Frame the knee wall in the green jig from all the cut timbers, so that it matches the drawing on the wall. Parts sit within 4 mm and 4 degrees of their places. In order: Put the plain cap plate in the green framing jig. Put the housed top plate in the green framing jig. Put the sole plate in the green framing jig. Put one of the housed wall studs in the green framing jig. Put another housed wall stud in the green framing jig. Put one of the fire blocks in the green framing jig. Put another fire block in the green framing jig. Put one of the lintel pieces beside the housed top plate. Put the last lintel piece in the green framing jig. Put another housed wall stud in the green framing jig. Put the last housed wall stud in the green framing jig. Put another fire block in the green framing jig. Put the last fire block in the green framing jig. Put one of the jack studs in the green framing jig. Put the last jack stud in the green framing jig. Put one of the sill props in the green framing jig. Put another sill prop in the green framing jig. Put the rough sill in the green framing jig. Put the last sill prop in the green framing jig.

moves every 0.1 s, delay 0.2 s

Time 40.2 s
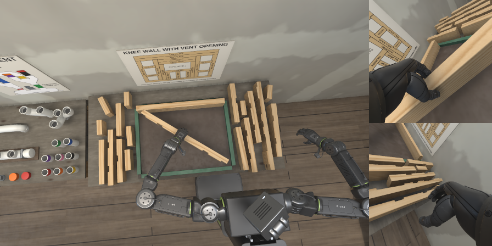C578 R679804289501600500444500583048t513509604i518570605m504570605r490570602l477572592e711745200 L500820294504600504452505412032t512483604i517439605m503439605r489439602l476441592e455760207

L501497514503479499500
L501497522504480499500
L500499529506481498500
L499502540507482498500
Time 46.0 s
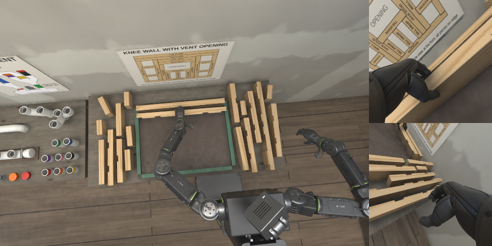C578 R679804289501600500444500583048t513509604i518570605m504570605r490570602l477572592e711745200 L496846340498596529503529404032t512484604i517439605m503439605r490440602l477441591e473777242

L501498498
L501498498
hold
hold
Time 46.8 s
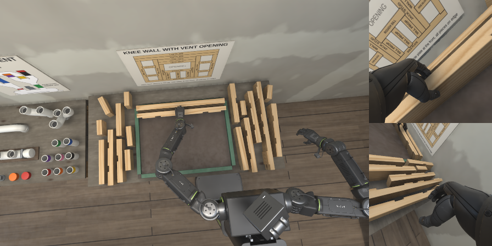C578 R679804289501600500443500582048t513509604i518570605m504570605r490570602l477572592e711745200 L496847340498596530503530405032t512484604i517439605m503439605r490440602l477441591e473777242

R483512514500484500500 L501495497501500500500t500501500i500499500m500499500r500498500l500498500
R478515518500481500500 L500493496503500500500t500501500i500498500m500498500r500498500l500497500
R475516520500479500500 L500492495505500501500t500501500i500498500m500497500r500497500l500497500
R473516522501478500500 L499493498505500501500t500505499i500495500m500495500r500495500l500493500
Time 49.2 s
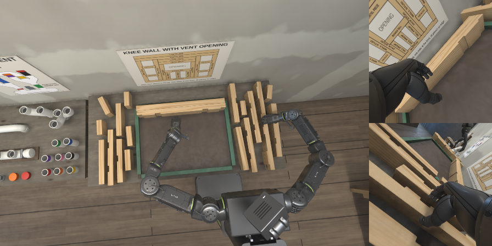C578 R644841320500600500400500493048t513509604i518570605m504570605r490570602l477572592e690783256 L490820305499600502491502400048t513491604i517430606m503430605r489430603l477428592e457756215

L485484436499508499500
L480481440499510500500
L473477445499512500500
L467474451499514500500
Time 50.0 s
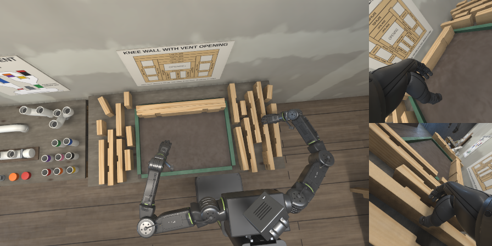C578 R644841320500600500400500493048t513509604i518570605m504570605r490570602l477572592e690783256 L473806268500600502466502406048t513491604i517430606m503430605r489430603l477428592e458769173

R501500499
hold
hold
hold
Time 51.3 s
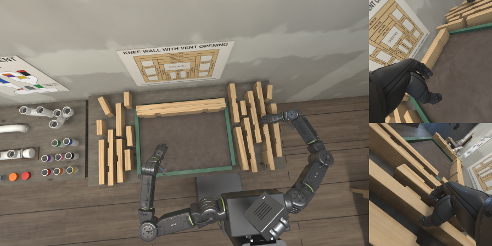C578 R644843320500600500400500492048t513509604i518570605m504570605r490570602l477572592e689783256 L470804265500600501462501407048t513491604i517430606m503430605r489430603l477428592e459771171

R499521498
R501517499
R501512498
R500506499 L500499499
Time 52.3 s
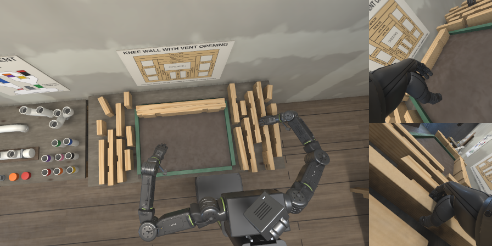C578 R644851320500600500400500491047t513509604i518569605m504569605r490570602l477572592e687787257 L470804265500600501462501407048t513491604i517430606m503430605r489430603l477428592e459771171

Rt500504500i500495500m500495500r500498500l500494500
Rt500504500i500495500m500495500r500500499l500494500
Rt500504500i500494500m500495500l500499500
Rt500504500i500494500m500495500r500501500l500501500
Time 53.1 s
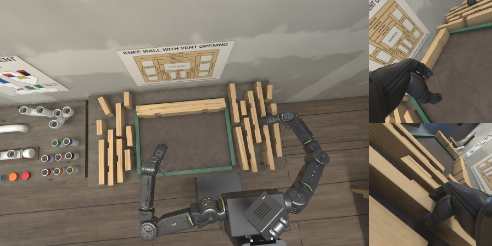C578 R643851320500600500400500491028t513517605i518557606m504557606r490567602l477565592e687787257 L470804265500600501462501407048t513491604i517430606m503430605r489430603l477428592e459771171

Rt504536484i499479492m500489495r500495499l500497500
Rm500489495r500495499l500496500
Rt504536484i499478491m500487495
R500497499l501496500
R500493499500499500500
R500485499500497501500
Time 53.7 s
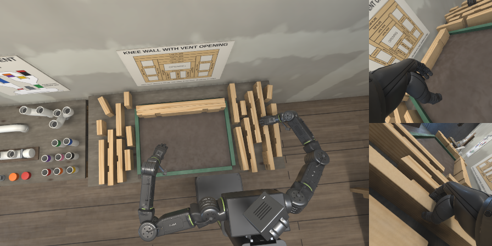C578 R643851320500600500400500491024t513520604i518556605m503557605r490565602l476564592e687787257 L470804265500600501462501407048t513491604i517430606m503430605r489430603l477428592e459771171

R500473498500496501500
R499459498500496500500
R499444498e510475500
R499438499e510467503
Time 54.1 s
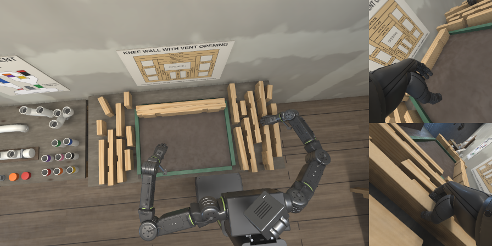C578 R644845320500600500401500487024t515520605i518556605m503555605r490563602l477562592e688785257 L470804266500600501462501407048t513491604i517430606m503430605r489430603l477428592e459771171

R500438499t500537484m501490496r500497500l500498500e510463502
R500447499e507467502
R500460499500500501500e504473503
R500474499e502482502
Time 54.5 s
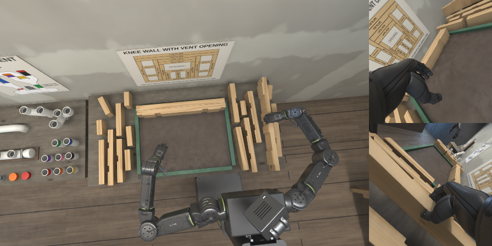C578 R643827320500600500401500486024t515519605i518556605m503556605r490563602l477561592e691776257 L470804266500600501462501407048t513491604i517430606m503430605r489430603l477428592e459771171

R500486499e500491502
Re499497502
hold
Rt500537483m501489496r500496499
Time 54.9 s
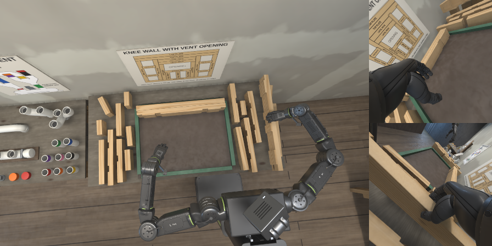C578 R643820320500600500401500486024t515520605i518556605m503556605r490563602l477561592e693769257 L470804266500600501462501407048t513491604i517430606m503430605r489430603l477428592e459771171

hold
hold
hold
R500496498
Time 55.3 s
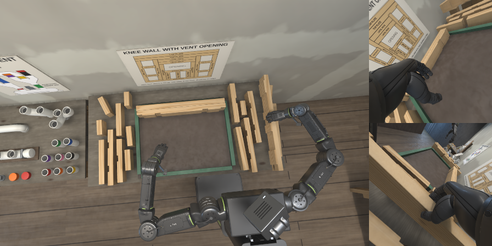C578 R643820320500600500401500486024t514519605i518556605m504556605r489563602l477561592e693769257 L470804266500600501462501407048t513491604i517430606m503430605r489430603l477428592e459771171

Rt499537483
hold
hold
B500501500
B498506499
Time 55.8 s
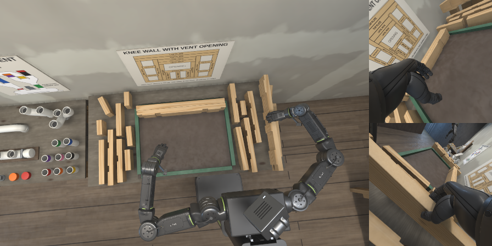C578 R643820320500600500401500486024t514519605i518556605m504556606r489563602l477562592e693769257 L470804266500600501462501407048t513491604i517430606m503430605r489430603l477428592e459771171

B496512498
B495519496
B493525495
B491531494
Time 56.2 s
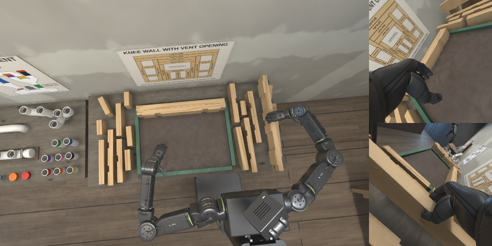C578 R642820319499600500401499486024t513519605i518556605m504556606r489563602l477562592e690769256 L468804265500600501462501408048t513491604i517430606m503430605r489430603l477428592e456771170

R498496498 B490536493
B488541492
B487546491
B486551490
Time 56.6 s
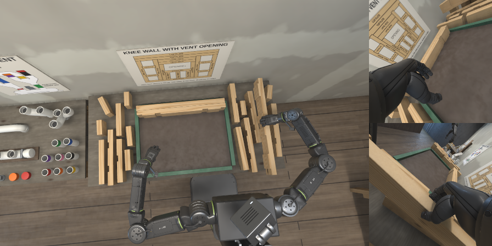C578 R629820311499600500401499488024t513519605i518556605m504556606r489563602l477562592e675769246 L455804262500600501460501408048t513491604i517430606m503430605r489430603l477428592e439771166

B484556489
Rt499537483i499479492r501496500 B483559489
B483562488
B482564488
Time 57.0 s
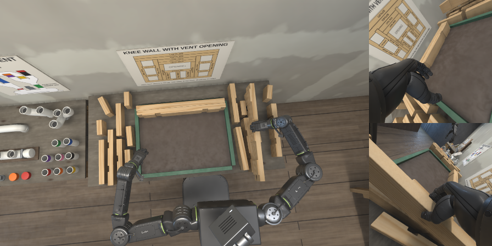C578 R614820302499600500400499491024t513519605i518556605m504556606r489563602l477562592e659769237 L438804258500600501457501410048t513491604i517430606m503430605r489430603l477428592e422771163

B481566487
B481568487
B481569487
B481568487
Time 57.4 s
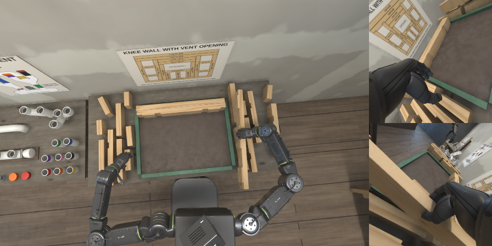C578 R588820289499600500400499495024t513520605i517556605m504556606r490563602l477562592e627769220 L410804252500600501453501412048t513491604i517430606m503430605r489430603l477428592e386771158

B481568487
B482567487
B482565487
B482563488
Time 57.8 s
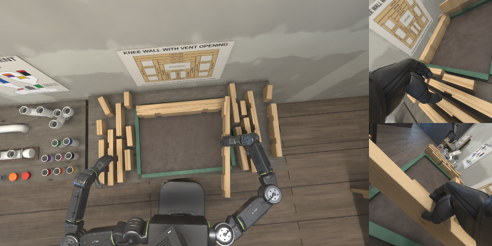C578 R565820279500600500400500499024t513520605i517556605m504556606r490563602l476562592e606769211 L386804248500600501450501413048t513491604i517430606m503430605r489430603l477428592e363771155

B483561489
B484557489
B485553489
B487549490
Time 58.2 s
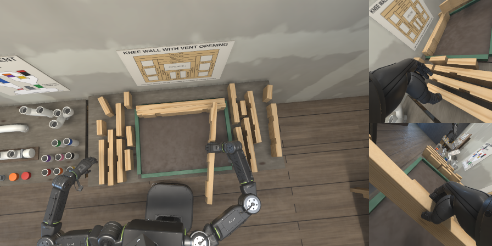C578 R539820268500600500400500503024t513520605i517556605m504556606r490563602l476562592e574769197 L359804244501600501447501415048t513491604i517430606m503430605r489430603l477428592e329771153

B488544492
B489538493
B490533494
B492528494
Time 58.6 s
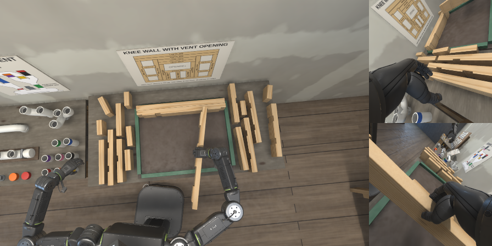C578 R521820262500600500400500506024t513520605i517556605m504556606r490563602l476562592e556769190 L340805243501600501444501417048t513491604i517430606m503430605r489430603l477428592e309771152

B494522495
B496515497
B497509499
hold
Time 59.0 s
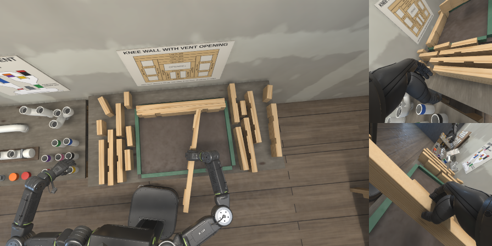C578 R512819258500600500400500507024t513520605i517556605m504556606r490563602l476562592e547769187 L331804242501600501443501418048t513491604i517430606m503430605r489430603l477428592e301771152

hold
hold
hold
hold
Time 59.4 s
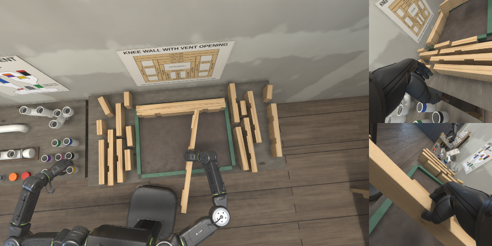C578 R510820258500600500400500508024t512520605i517556605m504556606r490563602l476562592e545769186 L330804242500600501443501418048t513491604i517430606m503430605r489430603l477428592e298771152

R498496498500503500500
R497496497500506500500
R497496496500512500500
R496496496500517500500
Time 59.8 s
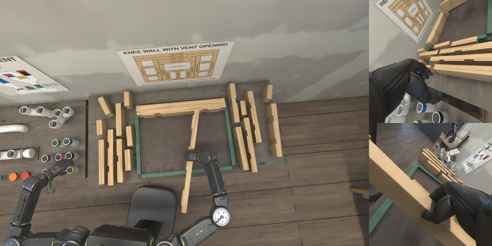C578 R510820258500600500400500509024t512520605i517556605m504556606r490563602l476563592e546769185 L329804242500600501443501418048t513491604i517430606m503430605r489430603l477428592e298771152

R495495495500520499500
R494495495500522499500
R494495495500523499500t500536483r500495499
R494496496499523500500
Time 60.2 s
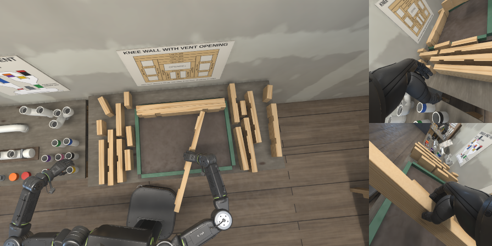C578 R509820257500600499403500526024t512520605i517556605m504556606r490563603l476563592e548769182 L330804242500600501443501418048t513491604i517430606m503430605r489430603l477428592e298771152

R494496496499523500500
R494497495499523500500
R493498495500523500500
R494499495499523500500
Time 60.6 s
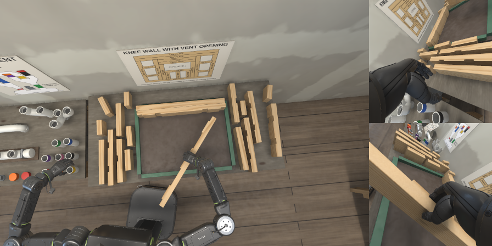C578 R507819256501600498414502551024t511519604i517556605m504556606r490563602l476563592e550768176 L329804242500600501443501418048t513491604i517430606m503430605r489430603l477428592e298771152

R494500496499523500500
R494500496498523500500e502494496
R494501496499523500500t502537483r499495499l500497500
R494502495498523500500
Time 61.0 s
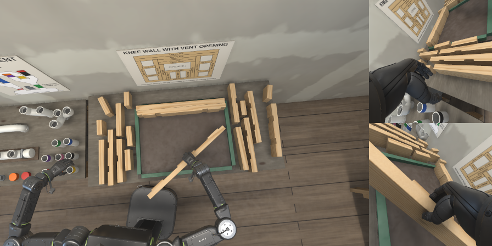C578 R505821254501600496435503576024t511519604i517556605m504556606r490563602l476563592e552766172 L329804242500600501443501418048t513491604i517430606m503430605r489430603l477428592e298771152

R494502495498523500500
R494502495498524500500
R495503496498523500500
R495505496499522500500
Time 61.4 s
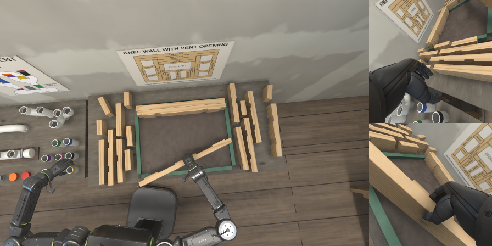C578 R503822253499600494458506591024t511519604i517556605m504556606r489563602l476563592e552766172 L329804242500600501443501418048t513491604i517430606m503430605r489430603l477428592e298771152

R495512497499516500500
R496519497499511500500
R498521498
R499517498
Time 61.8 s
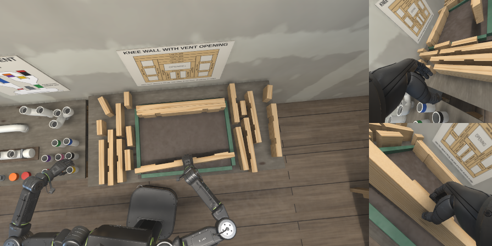C578 R502825252498600492479507598024t511519604i517556605m504556606r489563602l476562592e551767173 L329804242500600501443501418048t513491604i517430606m503430605r489430603l477428592e298771152

R499509499
hold
R500498499
R500497498
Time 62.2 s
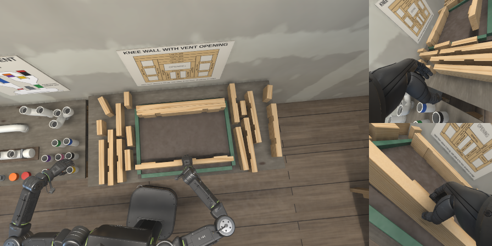C578 R501833252497600492484508598024t512519604i517556605m504556606r489563602l476562592e551770174 L330804242500600501443501418048t513491604i517430606m503430605r489430603l477428592e298771152

hold
hold
R500501499
R501506499
R501510498
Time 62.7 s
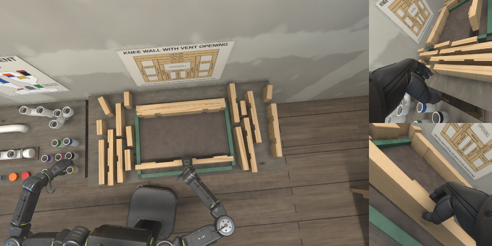C578 R501833252497600492484508598024t512519604i517556605m504556606r489563602l476562592e551770174 L329804242500600501443501418048t513491604i517430606m503430605r489430603l477428592e298771152

R501512498
R501512498501500501500
R502511497t503536483l501497500
R503507497
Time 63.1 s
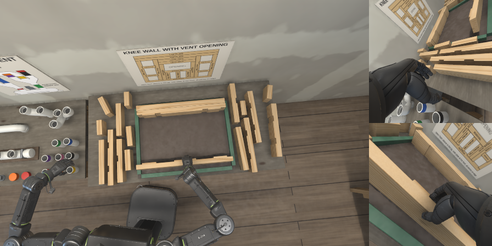C578 R501839252497600492484508598024t512519604i517556605m504556606r489563602l476562592e550772174 L329804242500600501443501418048t513491604i517430606m503430605r489430603l477428592e298771152

R505502497
R506499497
R506497497
R506497496
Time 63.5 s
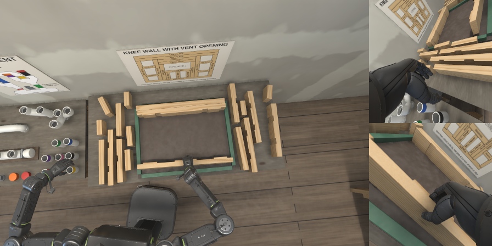C578 R503841251496600492484507598024t512520604i517556605m504556606r489563602l476562592e550773173 L329804242500600501443501418048t513491604i517430606m503430605r489430603l477428592e298771152

R506498496
R503501496500500498500
R501503496500500497500
R500505496500500497500
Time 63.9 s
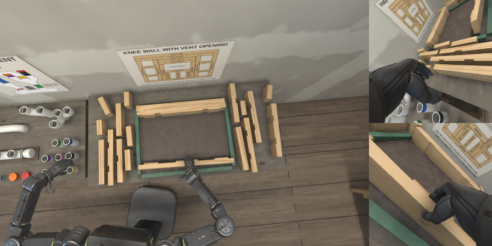C578 R504842250497600492483507598024t513520604i517556605m504556606r489563602l476562592e551772172 L329804242501600501443501418048t513491604i517430606m503430605r489430603l477428592e298771152

R500506496500500497500
R499507496500501497500t501536484i500480493
R499506496500501496500
R500504497
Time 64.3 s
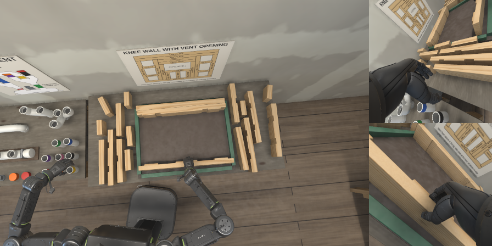C578 R504845249500600492483508598024t513520604i517556605m504556606r489563602l476562592e550774173 L329804242501600501443501418048t513491604i517430606m503430605r489430603l477428592e298771152

hold
hold
hold
R501497495
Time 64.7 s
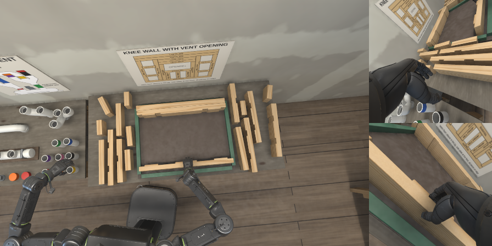C578 R503847249502600492484508598024t513520604i517556606m504556606r489563602l477562592e550775173 L329804242501600501443501418048t513491604i517430606m503430605r489430603l477428592e298771152

R500498491
R500499490
R500499490
R500499492500500501500
R500499493
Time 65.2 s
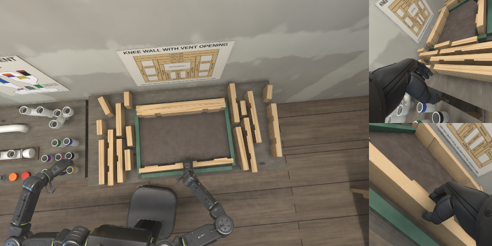C578 R503847246503600492484508598024t512519604i517556606m504556606r489563602l477562592e551774172 L329804242500600501443501418048t513491604i517430606m503430605r489430603l477428592e298771152

R500498493
R500498493e501497498
R500499494502500500500e501498497
R500499495503500500500e501498497
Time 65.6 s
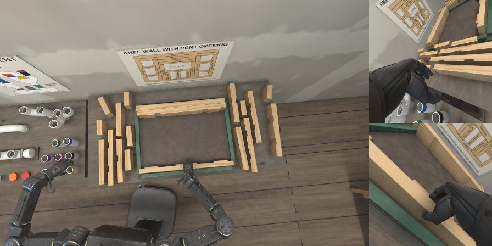C578 R503848244502600492484508598024t512520604i517556606m504556606r489563602l476562592e551774170 L329804242500600501443501418048t513491604i517430606m503430605r489430603l477428592e298771152

R500500494504501500500
R500500495504501500500
hold
R500499497501500501500
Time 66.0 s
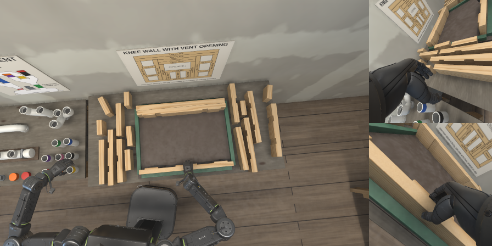C578 R503848243502600496484504599024t512520604i517556606m504556606r489563602l476562592e552774169 L329804242500600501443501418048t513491604i517430606m503430605r489430603l477428592e298771152

hold
hold
hold
R500502497t501528490i500484495m500491497r500496499l500498500 L504501500500502500500
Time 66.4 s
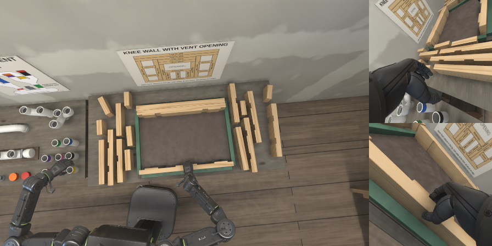C578 R503848243501600499484501599024t512520604i517556606m504556606r489563602l476562592e552774168 L329804242500600501443501418048t513491604i517430606m503430605r489430603l477428592e298771152

Rt500510498i500495499m500497499r500499500l500499500 L509504502500505500500
Rt500499500i500501500m500501500r500501500l500501500 L519509506500511500500
R500500498t500499500i500501500m500501500r500501500l500501500 L527513509500515500500
R500497498t500498500i500501500m500501500r500502500l500502500 L533516513500519500500
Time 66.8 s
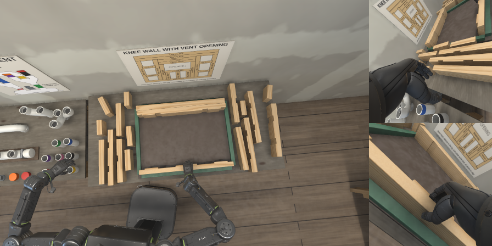C578 R503848243501600499484501599026t512519605i517557606m503557606r489564602l476563592e552774168 L331805243500600501440501420048t513491604i517430606m503430605r489430603l477428592e298770153

R500493498t500498500i500501500m500502500r500502500l500502500 L535518514500521500500
R500487498t500496499i500504499m500505499r500505500l500505500 L536520514500521500500
R500482499t500492500i500510499m500511499r500510500l500510500 L537520514501521500500
R500472499501500500500t501492500i500511499r500509500l501509500 L538520515501522500500
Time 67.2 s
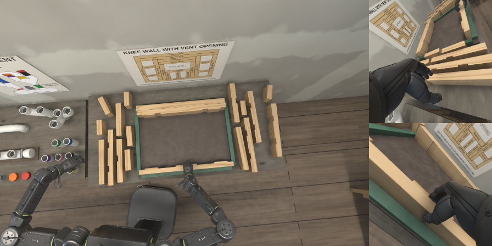C578 R503846243501600498484502599032t512516604i517561606m503561606r489567602l476566592e552773167 L344812248500600500421500438048t513491604i517430606m503430605r489430603l477428592e298764167

R501463499t501495500i500506500m500506500r500504500l501503499 L538520516501522500500
R506458495501499501500r500499500l501498500 L538520515500522500500
R513456491501498501500r500497500l500499500 L538520514500522500500
R525459483501495501500r500496500l499501499 L538519514500521500500
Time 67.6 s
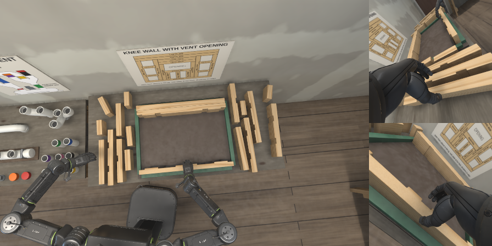C578 R503837243501600499484501599049t513509604i517570605m503570605r489575602l477573592e553771165 L355819253500600500409500458048t513491604i517430606m503430605r489430603l477428592e300760179

R536463477500494501500r500496500l499502499 L536520513501520500500
R545467473500492501500r500498500 L530523511501516500500
R548469471500492500500 L522527508501513500500
R550470469500492500500 L513531505
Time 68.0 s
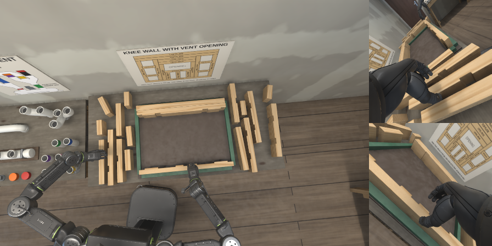C578 R512823237500600500479500598049t513509604i517570605m503570605r489571602l478570593e555764153 L368826259500600500402500482048t513491604i517430606m503430605r489430603l477428592e307757196

R550470467500492500500 L507532502500504499500
R548470468500492500500e493495457 L503527500
R545472471500493500500e491497465 L501519499
R535478478500494500500e494500477 L500511499
